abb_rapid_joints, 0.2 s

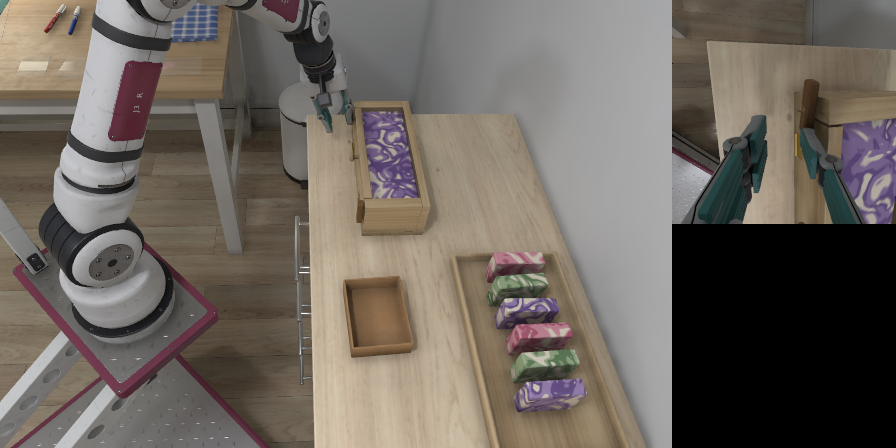R joints 5 24 10 108 -20 35 -26, 858 -9 935, 26 -12 -96, 67 -70 27, 33. Torso joints 331. Camera 203 -562 1663, 48 39 -79, 67 -74 4
MoveAbsJ [5.4,23.8,9.7,108.0,-20.4,35.1,-26.2], vmax, fine, tool0;
g_MoveTo 33.0;
Set_torso [330.6];

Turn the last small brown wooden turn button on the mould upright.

MoveAbsJ [4.5,24.9,9.0,108.7,-21.3,33.3,-24.9], vmax, fine, tool0;
g_MoveTo 33.4;
